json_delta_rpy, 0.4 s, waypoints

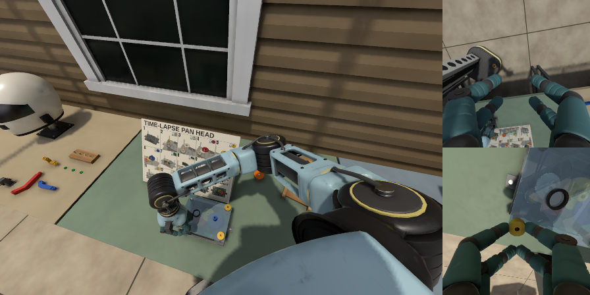R 330 8 90, -11 5 -99, -47 -88 1, 18, tips 18 -16 131, 19 18 131, -19 7 127, -19 -6 127. L 236 472 371, 0 0 -100, 82 57 0, 40, tips 19 28 131, 19 -28 131, -19 -28 131, -19 27 131. Base. Head -30 48. Camera 121 -38 677, 58 -34 -74, -50 -87 0

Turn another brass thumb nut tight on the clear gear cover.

{"right": {"position": {"x": 12.9, "y": 10.1, "z": -0.6}, "rotation": {"roll": -0.1, "pitch": -0.4, "yaw": -58.3}, "grip": 0.03, "thumb": {"thumb_x": 0.1, "thumb_y": 1.8, "thumb_z": -1.0}, "index": {"index_x": 0.0, "index_y": -6.9, "index_z": -2.0}, "middle": {"middle_x": 0.0, "middle_y": 4.5, "middle_z": 1.5}, "ring": {"ring_x": 0.0, "ring_y": -4.8, "ring_z": 1.5}}, "left": {"position": {"x": -0.1, "y": 0.2, "z": -0.1}, "rotation": {"roll": 0.0, "pitch": 0.1, "yaw": 0.0}, "thumb": {"thumb_x": 0.0, "thumb_y": -0.3, "thumb_z": 0.0}, "index": {"index_x": 0.0, "index_y": -0.4, "index_z": 0.1}, "middle": {"middle_x": 0.0, "middle_y": -0.4, "middle_z": 0.1}, "ring": {"ring_x": 0.0, "ring_y": 1.1, "ring_z": 0.1}}, "base": {"forward": -0.1, "left": 0.0, "turn_left": 0.0}}
